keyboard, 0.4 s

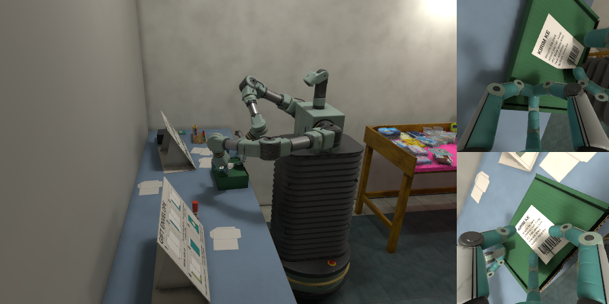R 23 774 1707, -61 79 3, 78 60 19, 59, tips 0 -39 143, 33 19 143, -31 19 143. L -20 806 1612, 16 88 44, 42 -47 78, 0, tips 0 7 133, 5 -2 133, -5 -1 133. Base. Camera 896, 0 40 92, 100 0 0

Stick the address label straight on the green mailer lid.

R> a49 f15 w6 k4 e1 l12 x1 thumb 0 1 -6 index 4 2 -1 middle -3 2 -2 L> f10 z10
